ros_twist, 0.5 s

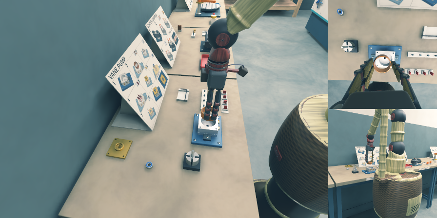R 490 -49 136, 1 0 -100, 0 -100 0, 58. Camera 585 487 613, 11 -73 -67, -99 -11 -4

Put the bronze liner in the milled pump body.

twist: {linear: {x: -0.005, y: -0.017, z: -0.051}, angular: {x: 0.00, y: 0.00, z: 0.00}}
gripper: {position: 0.050}
